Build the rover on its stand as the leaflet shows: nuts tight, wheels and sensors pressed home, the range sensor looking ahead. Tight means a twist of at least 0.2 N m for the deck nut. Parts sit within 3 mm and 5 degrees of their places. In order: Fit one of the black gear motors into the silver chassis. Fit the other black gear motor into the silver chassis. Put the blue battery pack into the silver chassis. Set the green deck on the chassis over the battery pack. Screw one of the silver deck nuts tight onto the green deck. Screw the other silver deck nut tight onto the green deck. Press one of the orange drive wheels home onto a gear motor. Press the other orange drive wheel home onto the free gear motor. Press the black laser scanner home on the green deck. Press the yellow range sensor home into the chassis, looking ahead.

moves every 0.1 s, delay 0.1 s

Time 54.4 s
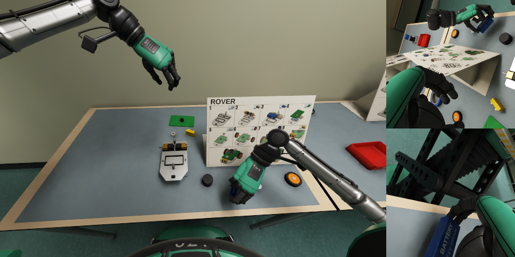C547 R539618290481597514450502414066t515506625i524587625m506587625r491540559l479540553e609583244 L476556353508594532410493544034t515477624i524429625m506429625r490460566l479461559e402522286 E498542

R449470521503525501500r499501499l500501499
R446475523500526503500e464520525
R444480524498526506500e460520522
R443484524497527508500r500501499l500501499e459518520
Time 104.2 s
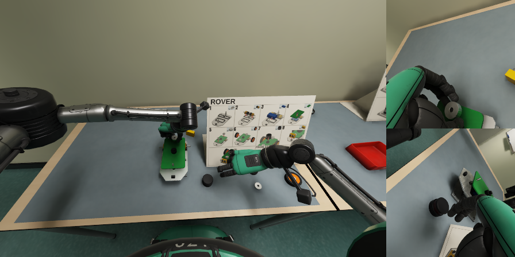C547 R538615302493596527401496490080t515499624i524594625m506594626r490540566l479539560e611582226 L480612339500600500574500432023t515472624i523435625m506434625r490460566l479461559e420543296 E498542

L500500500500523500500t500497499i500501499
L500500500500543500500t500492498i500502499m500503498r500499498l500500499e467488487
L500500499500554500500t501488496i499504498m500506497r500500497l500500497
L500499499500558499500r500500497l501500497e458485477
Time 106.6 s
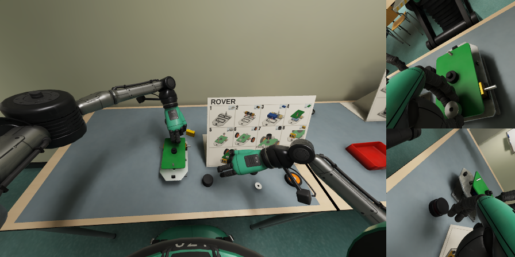C548 R538615302493596527401496490080t515499624i524594625m506594626r490540566l479539560e611582226 L480612339501600501476499597018t517469624i523436625m506436625r490457556l478458551e431545299 E498542

L502500499500527502500
L502500499500509501500
hold
hold
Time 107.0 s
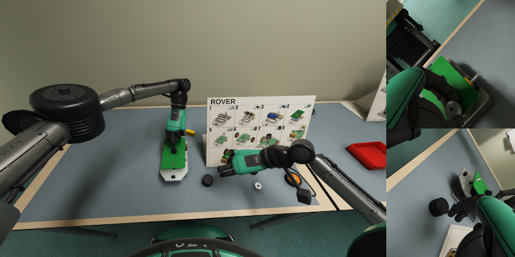C547 R538615302493596527401496490080t515499624i524594625m506594626r490540566l479539560e611582226 L480612340501600500520499598019t517469624i523436625m506436625r490457556l478458551e440543300 E498542

L501500499t498494498i500503499m500503499
L501500499500499501500t500499500i500501500m500501500
L501500499500498501500t500501500i500499500m500499500
L501500499500495501500t500502500i500498500m500499500
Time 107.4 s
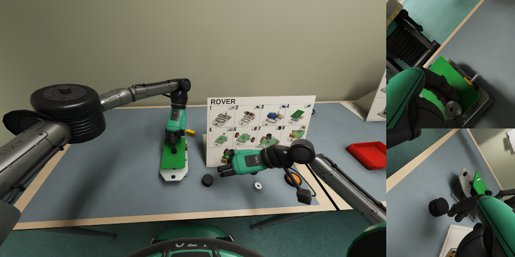C547 R538615302493596527401496490080t515499624i524594625m506594626r490540566l479539560e611582226 L480612340501600500520500598020t517470624i524436625m506435625r490457556l478458551e440543300 E498542

L500500499500477501500t500502500i500498500m500498500
L499500499500457501500
L498500499499446500500t500501500i499499500e457503492
L498500499499442499500i499499500
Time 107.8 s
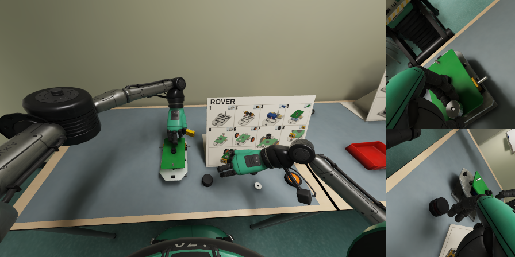C547 R538615302493596527401496490080t515499624i524594625m506594626r490540566l479539560e610582226 L480612339500600501489499599024t517472624i524434625m506433625r490457556l478458551e434545299 E498542

L499499499500441499500
L499499499500441500500e443498477
L500499499500441500500
L500499499500441499500e452490473
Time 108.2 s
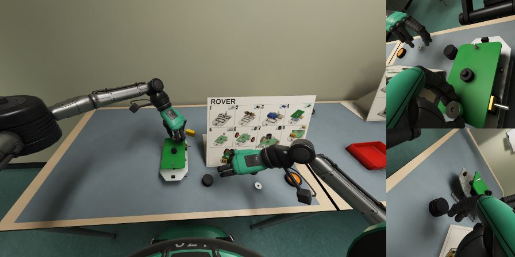C548 R538615302493596527401496490080t515499624i524594625m506594626r490540566l479539560e611582226 L480612339499600501420499560025t517473624i523433625m506433625r490457556l478458551e413545293 E498542

L500499498500446498500t499501500i501500500r500502504l500501501
L500499498500451499500e472478481
L500499499500456499500m500499500r500501504l500500503
L501499500500463499500i500499500r500500503l500500503
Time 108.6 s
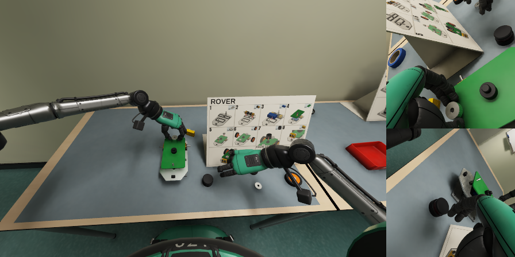C548 R538615302493596527401496490080t515499624i524594625m506594626r490540566l479539560e611582226 L480612339499600500401499487026t516474624i524433625m506433625r490459559l478459552e398539284 E498542

L501500499500468499500t499501500r500500503e498474498
L501500499500470500500r500500503l501502503
L501500499500469500500l501502503
L501500499500467500500r500500502l501501503
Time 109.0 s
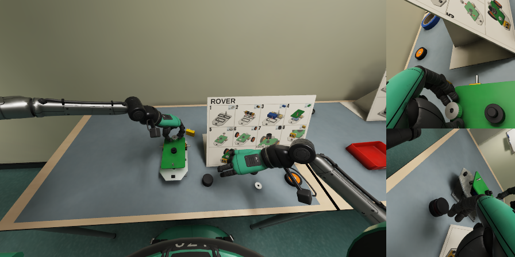C548 R538615302493596527401496490080t515499624i524594625m506594626r490540566l479539560e611582226 L480612339500600500419500442027t516474624i524432625m506432625r490459563l478460555e396529282 E498542

L500499500500465500500
L500499502500461500500r500501501l500500502e508511507
L500499502500452500500r500501501
L500499502500445500500e527512520
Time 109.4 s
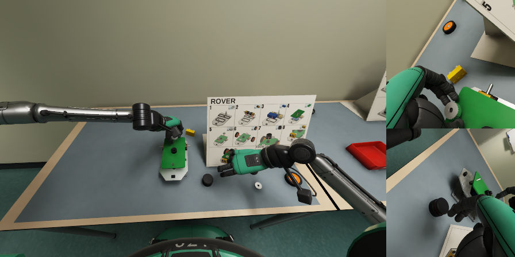C548 R538615302493596527401496490080t515499624i524594625m506594626r490540566l479539560e611582226 L480612339500600499456499410028t515475624i524432625m506432625r490459565l479461559e397532283 E498542

L501500501500441501500r500500501
L501500501500441501500e544513526
L500501500500440501500
L499500499499447501500
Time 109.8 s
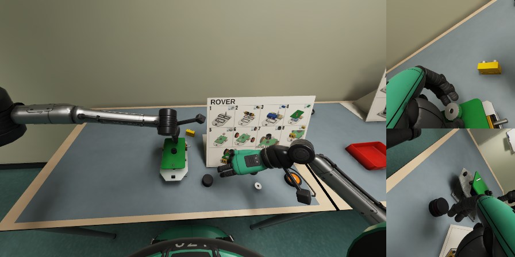C547 R538615302493596527401496490080t515499624i524594625m506594626r490540566l479539560e611582226 L480612339501600500534500406028t515475624i524432625m506432625r490460566l479461559e410537292 E498542

L500500498499468501500
hold
hold
hold
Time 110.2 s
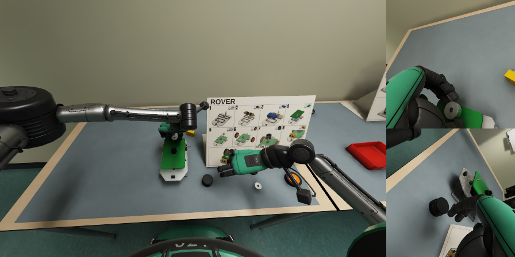C547 R538615302493596527401496490080t515499624i524594625m506594626r490540566l479539560e611582226 L480612339501600501574500433028t515475624i524432625m506432625r490459566l479461560e420542296 E498542

hold
Lm500501500
L500500500499501500500t500496500i500504500m500505500
L500499500500502500500
L499499500500505500500i500504500m501500500e498494500
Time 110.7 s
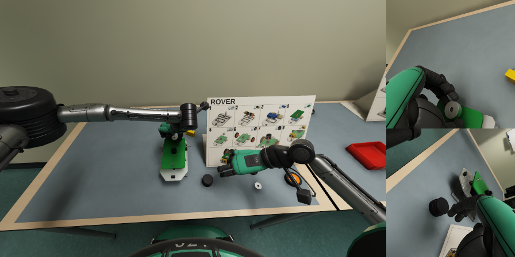C547 R538615302493596527401496490080t515499624i524594625m506594626r490540566l479539560e611582226 L480612339500600500574500433026t515474624i524433625m506433625r490459566l479461560e420542296 E498542

L500500500500523500500t500497500i500504500e484489495
L501500500500543500500t500499500i500499500m500502499
L499499499500555500500t500494499i499501500m499505499r500500499l500500499e457486480
L498500498500558500500t500490497i499503499m499508498r500500497l501500497
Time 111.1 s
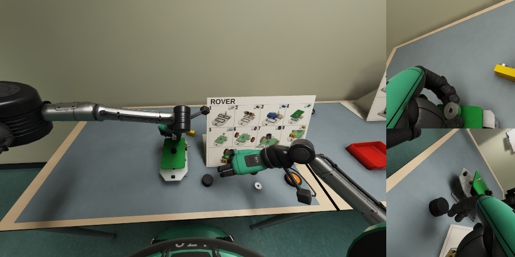C548 R538615302493596527401496490080t515499624i524594625m506594626r490540566l479539560e610582226 L480612339500600500550500413021t516471624i524437625m507434625r490459566l479461560e414539294 E498542

L499499499501559500500t500488497i499505499e461486475
L499499499501558499500t498488497i500506499m500507498r500500497l501499497
L499499499500551499500i500505499r500500497l501500497e479484483
L500500499500543499500l500500498e492480492
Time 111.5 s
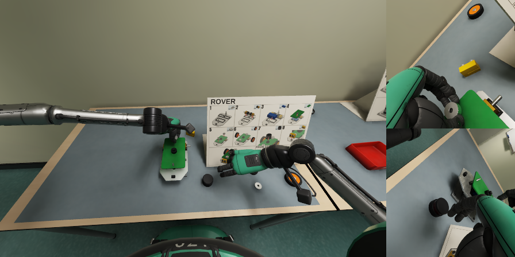C547 R538615302493596527401496490080t515499624i524594625m506594626r490540566l479539560e611582226 L480612339499600499470499405018t517469624i523438625m506436625r491460563l479461556e399533285 E498542

L500500500500538499500m500508497r499500497l500500498
L499499501500534499500
L499499501500530499500r500499497l500499498
L500499502501529500500e498518500
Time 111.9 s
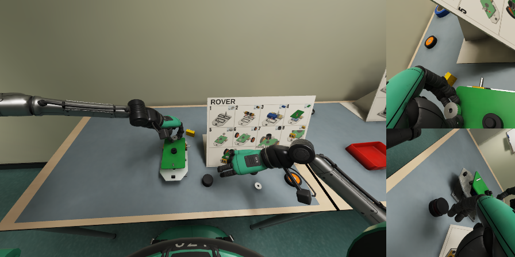C547 R538615302493596527401496490080t515499624i524594625m506594626r490540566l479539560e611582226 L480612339499600499424499435017t516469624i524439625m506436626r490460559l479461554e397526283 E498542

L500499502500529500500e495533498
L499499501500534500500t497488496i499502499m500506498r500499498l500499499e498542499
L499500501500542499500
L499500501500549499500
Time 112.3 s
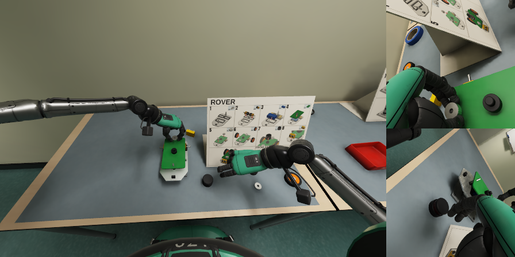C547 R538615302493596527401496490080t515499624i524594625m506594626r490540566l479539560e611582227 L480612339499600500404499473018t517470624i524439625m506437625r490459557l479459552e397536283 E498542

L500499502499555499500t496489497i499504499r499499499l500499499
L500500502499558500500
L501500501500559500500
L501500501500559500500e556501524
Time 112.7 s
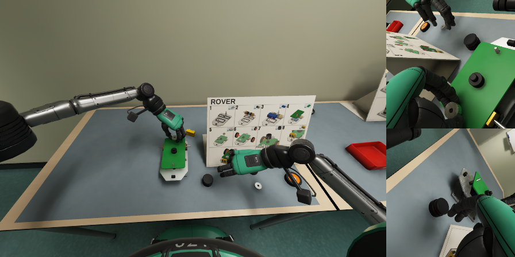C547 R538615302493596527401496490080t515499624i524594625m506594626r490540566l479539560e611582227 L480612339500600500411500546018t517469624i523438625m506436626r490457556l478458551e409545290 E498542

L501500501500559501500t495489496e559494522
L502500501500559501500
L502500501500559501500e552494511
L502500500500551502500
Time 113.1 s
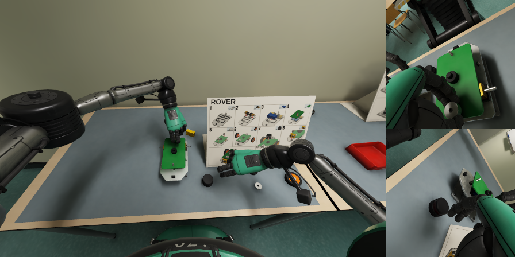C547 R538615302494596527401496490080t515499624i524594625m506594626r490540566l479539560e611582226 L479612339501600501474500597018t517469624i523438625m506436626r490457556l478458551e430545299 E498542

L502500500500530502500
L502500499
Lt494489497
hold
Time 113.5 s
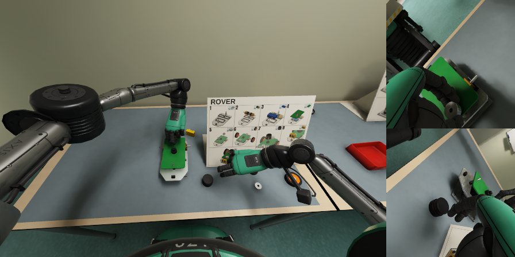C547 R538615302493596527401496490080t515499624i524594625m506594626r490540566l479539560e611582226 L479612340501600500521500598018t517469624i523438625m506436626r490457556l478458551e440543300 E498542

Lt497493498i500502499m500504498
Lt500499500i500501500m500501500
L503500499500499501500t501501500i500499500m500499500
L502500499500498500500t500501500i500498500m500499500
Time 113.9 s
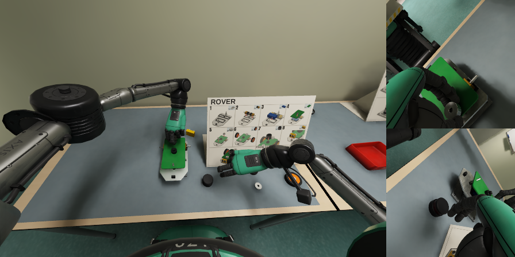C547 R538615302493596527401496490080t515499624i524594625m506594626r490540566l479539560e611582226 L479612340501600500521500598019t516470624i524438625m506435626r490457556l478458551e440543300 E498542

L502500499500490500500t500502500i500498500m500498500
L501500499500471501500t500502500i499498500m500497500
L500500499500454501500t500502500i499498500e468504495
L498500499500446500500t500502499
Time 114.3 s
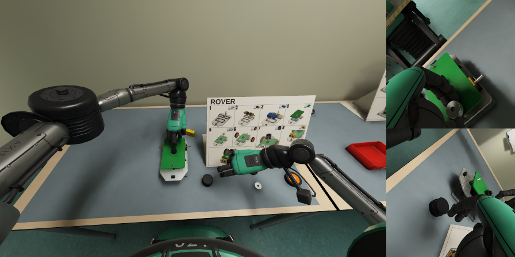C547 R538615302493596527401496490080t515499624i524594625m506594626r490540566l479539560e611582226 L480612339500600500503500600024t517473624i524435625m506433626r490457556l478458551e437544300 E498542

L498500499500443499500t500500499e447501487
L498500499500442499500
L499499499500442499500t500499500e445497478
L500499499499443499500
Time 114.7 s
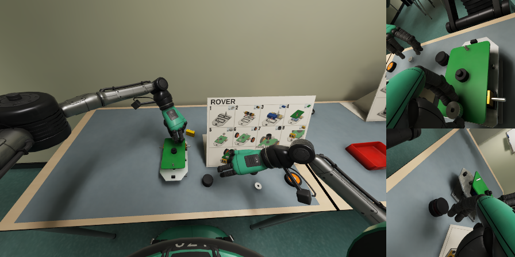C547 R538615302493596527401496490080t515499624i524594625m506594626r490540566l479539560e611582226 L480612339499600501431499572026t517474623i523433625m506432626r490457556l478458551e418545295 E498542

L500499500500444499500
L500500499500445499500e463486476
L500499499500448499500e473474482
L501499499500456499500
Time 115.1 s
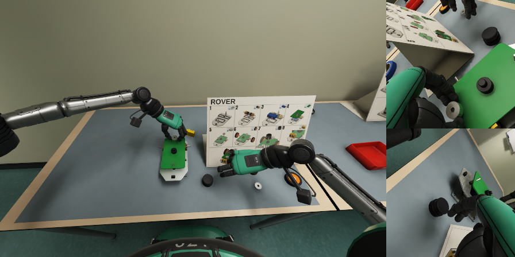C547 R538615302493596527401496490080t515499624i524594625m506594626r490540566l479539560e611582226 L480612339499600500400499501026t517473624i523433625m506432626r490457556l478458551e400542285 E498542

L501499499501463499500r500500501l500500501
L501500499500467500500e496484496
L501500499500467500500e496501496
L501500499500465500500e495519495
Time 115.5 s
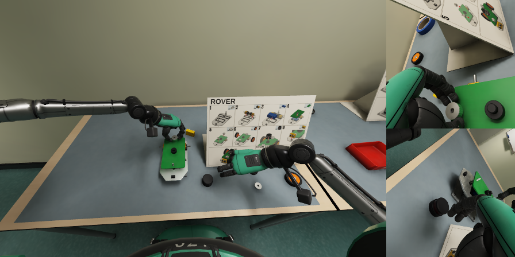C547 R538615302493596527401496490080t515499624i524594625m506594626r490540566l479539560e611582226 L480612339499600500415499448026t517473624i523433625m506431626r490457556l478458551e395532282 E498542

L500500500500463500500e496530495
L499499502501470500500t499501501i500499500r500501502l501502502
L499499502501484500500i501499500r500502504l500501503
Lr500501503l501502505
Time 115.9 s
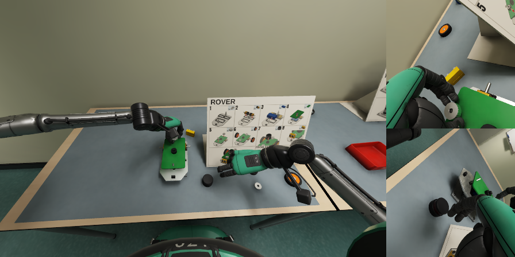C547 R538615302493596527401496490080t515499624i524594625m506594626r490540566l479539560e611582226 L480612339500600500448500415026t517473624i523433625m506431626r490458557l478459552e394541280 E498542

Lr500503504l500500503
Lt499500500r500502503l500500503
Lt499495500i500505500m501506500r500500505l501501503
L500500500500501500500l501501503
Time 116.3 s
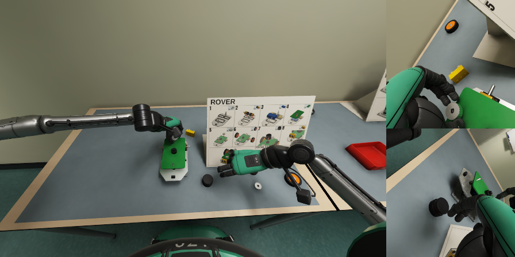C547 R538615302493596527401496490080t515499624i524594625m506594626r490540566l479539560e611582226 L480612339500600500451500413028t516474625i524432625m506431626r490461562l478460557e394541280 E498542

L500500500500502500500t500495500i500505500m500506500
Lt500496499i499501500m500501499
L500500499500509500500t501490497i499502499m499504498r500499498l500500498
L500501499500523500500t501484495i499505498m500506497r500500497l501500497e499489500
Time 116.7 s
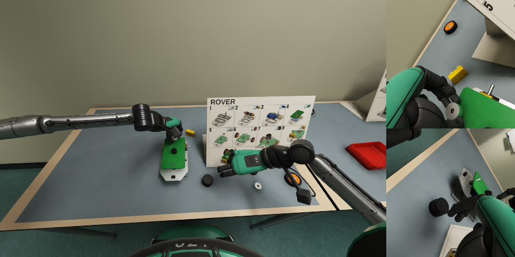C547 R538615302493596527401496490080t515499624i524594625m506594626r490540566l479539560e611582226 L480612339500600500450500413021t515472625i524437626m506436626r490460566l479461560e394541280 E498542

L499500500500533500500m500507497r500500497
L499500501500536500500t500487496i499506498m500508497r500500497l501499497
L499500501500536500500t500486496i499507498r500500497
L500500501500535500500t500485496m500509497r500500497l500500498
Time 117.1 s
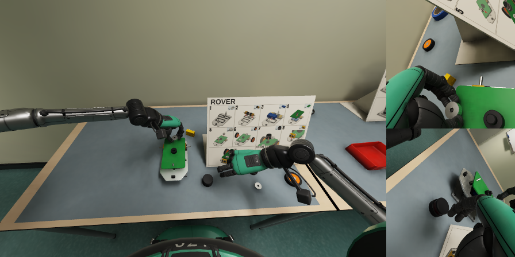C547 R538615302493596527401496490080t515499624i524594625m506594626r490540566l479539560e611582226 L480612339499600500420499440018t516470624i524437625m506436625r490460562l479460556e394537280 E498542

L499500501500538500500m500508497r500499497l500500498e510512508
L500500501499544500500t499484495l500500498
L500500501499549499500r500499497l500499498
L500500500499553499500e534514523
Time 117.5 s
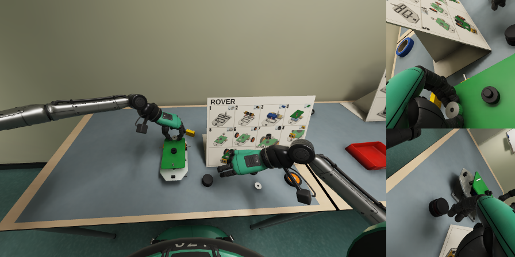C547 R538615302493596527401496490080t515499624i524594625m506594626r490540566l479539560e611582227 L480612339499600501400499490018t517470624i524437625m507436625r490459559l479460553e398541284 E498542

L500500500500556500500
L501500501500557500500t498485495r500499499l500499499
L501500501500557500500e555502524
L501501500500558501500
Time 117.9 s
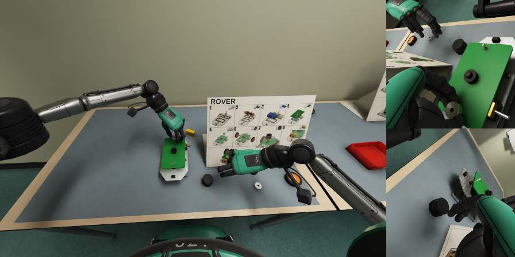C548 R538615302493596527401496490080t515499624i524594625m506594626r490540566l479539560e611582226 L480612339500600501422500563018t517470624i524437625m507436625r490458557l478459552e414546293 E498542

L501501500500558502500
L502501500500558502500t496486496r499499499e551496511
L502501500500553502500t493486496
L501500500499533501500
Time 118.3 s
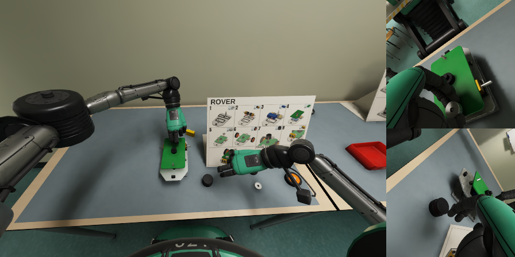C547 R538615302493596527401496490080t515499624i524594625m506594626r490540566l479539560e611582226 L480612339501600501492499600017t520469624i524437625m506437625r490458556l478458551e435545299 E498542

Lt492485495m500505498
L499501500500502501500
hold
Lt495490497i499507498m500503499
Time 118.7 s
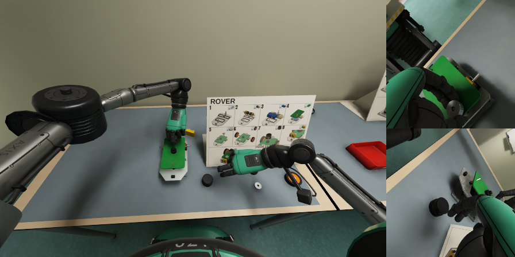C548 R538615302493596527401496490080t515499624i524594625m506594626r490540566l479539560e611582226 L480612339501600500520500598018t517469624i524436625m506438625r489457556l478458551e440544300 E498542

Lt499497500i500502500m500501500
L500501499500500500500t500501500i500499500m500499500
L500501499500499500500t500501500i500498500m500499500
L500501499500494500500t500501500i500498500m500498500
L500500500500476500500t500502500i500497500m500497500
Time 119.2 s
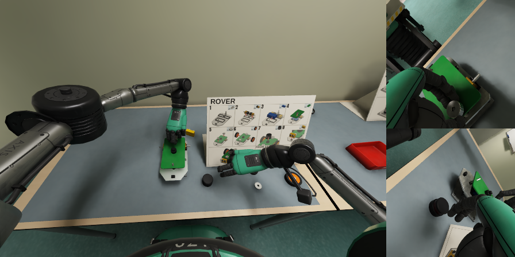C548 R538615302493596527401496490080t515499624i524594625m506594626r490540566l479539560e611582226 L480612339500600500519500598021t518472625i524435625m506437625r489457556l478458551e440544300 E498542

L500500500500458500500t500502499i500496500m500497499e472503496
L499500500500447500500i500496500
L499500500500449500500i500496500m500499500
L499499500500467499500t500501500e469501492
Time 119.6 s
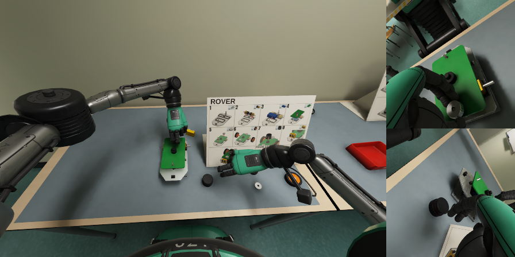C548 R538615302493596527401496490080t515499624i524594625m506594626r490540566l479539560e611582226 L480612339499600500470499596026t518474624i524432625m506434624r489457556l478458551e431545299 E498542

Li500498501
Lm500499500r500500501
Lt498500500i500502500r500501502l500500503
Li500503500r501503503
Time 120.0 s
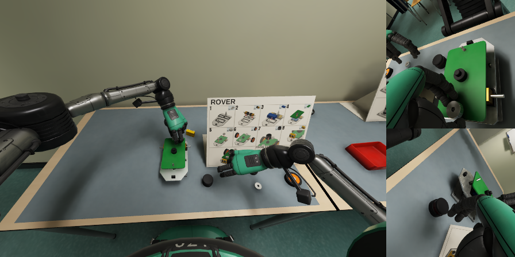C547 R538615302493596527401496490080t515499624i524594625m506594626r490540566l479539560e611582226 L480612339500600500444499583028t518475624i524429626m506433625r490457556l478458551e423546297 E498542

Lt498498501i500504500m501502501r500502509l501503508
L500500499t499493501i500505500m501504501r500501508
L501500500500501500500t499496500i500506499m500504500
L501500500500502500500t499499500i500506500m500506500
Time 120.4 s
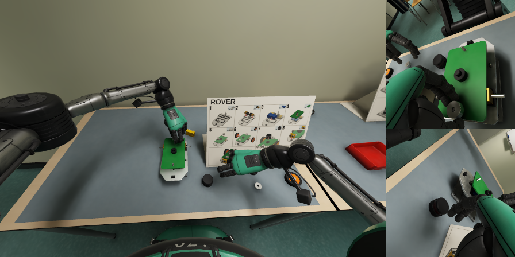C547 R538615302493596527401496490080t515499624i524594625m506594626r490540566l479539560e611582226 L480612339500600500444500583024t516472625i524433626m507435626r490460564l479461559e423546297 E498542

Lt500497499i500501500m500501500
L500500500500502500500t501481494i499507498m500507497r500500499l500500498
Lt503467487i498513495m499512494r500500497l501500497
L500500500500502500500t504462483i497517493m499516492
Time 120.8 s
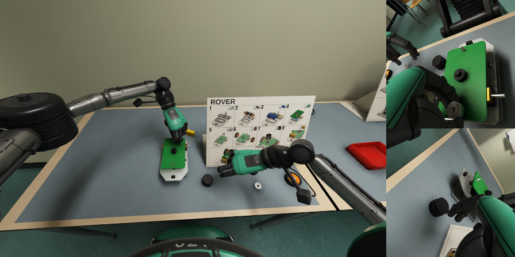C547 R538615302493596527401496490080t515499624i524594625m506594626r490540566l479539560e611582226 L480612339500600500447500584019t516471625i524436626m507438625r490460566l479461559e424546297 E498542

L500500499500503500500t503467486i497515494m499513493r500500497l501499497
L500500499500508500500t502474491i498512496m499511495r500500497
L500500499500513500500t502475490m499510495l501500498
L500500499500518500500t502472489i498513496m500511495r500500497l500500498
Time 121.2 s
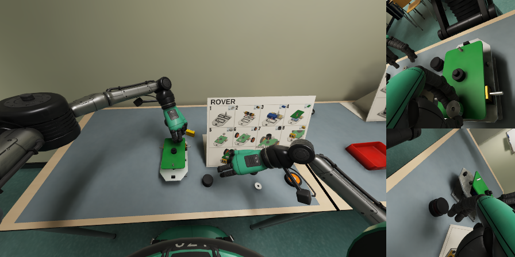C547 R538615302493596527401496490080t515499624i524594625m506594626r490540566l479539560e611582226 L480612339500600500451500587017t516469624i523436625m506439625r490460562l479460556e425546297 E498542

L500500499500521500500t502470488i498514495m500511495l500500498
L499500498500523500500t501467486i498516494m500512494r500499497l500500498
L498500498500523501500t499468486m500511495l500499498e518496504
L498500499500523501500t497468486m500510495r500499498
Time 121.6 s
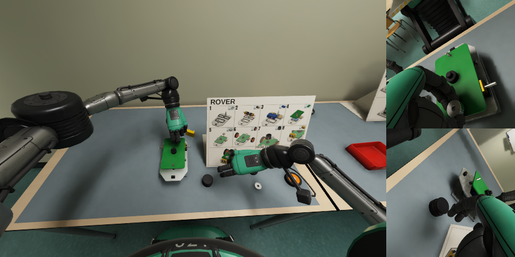C547 R538615302493596527401496490080t515499624i524594625m506594626r490540566l479539560e611582226 L480612339501600500477500597016t520469624i523436625m506441624r490460559l479460553e432546299 E498542

L498500499500523500500t495469487m500509496r500499499
L497501499500523500500
L497501500500521501500t493469487m500508496r500499499l500499499
L497501500500514501500t495470487i498516495m500506497
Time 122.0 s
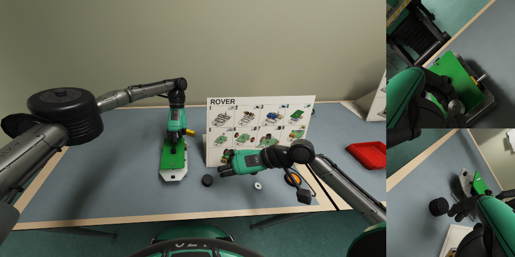C547 R538615302493596527401496490080t515499624i524594625m506594626r490540566l479539560e610582226 L480612339501600500509500600015t519469624i523435625m506443623r490459557l478459552e438545300 E498542

Lt495471488i499516495m500504498r499499499
Lt494472488i499516495
Lt495473489
Lt496481493i499511497m500503498
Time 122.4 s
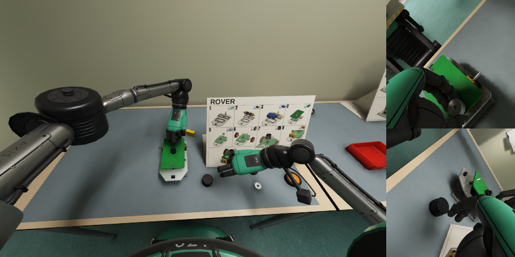C547 R538615302493596527401496490080t515499624i524594625m506594626r490540566l479539560e610582226 L480612339500600499520501598015t518469624i524434625m506443624r490458556l478458551e441545300 E498542

L498501499501500500500t499494498i499503499m500501499
L499501499501499500500t501501500i500499500m500499500
Lt500501500i500498500
L499501500500499500500t500501500i500498500m500498500
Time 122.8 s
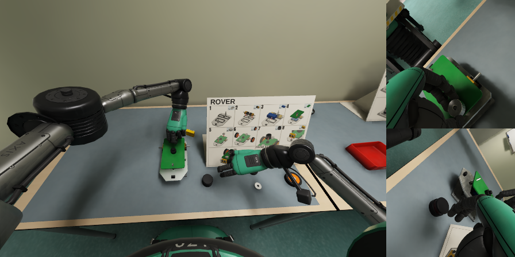C547 R538615302493596527401496490080t515499624i524594625m506594626r490540566l479539560e611582226 L480612339500600500520500598018t518471624i523434625m505442624r490458556l478458551e440545300 E498542

L499501500500498500500t499501500i500497500m500497500
L499500500500495500500t499504500i500494501m500492501r500501502l500501501
L499500500500484500500t497504500i500494501m501491501r500501504l500501504e491499500
L500500500500472500500t497502500i500494501m501493501l500501503
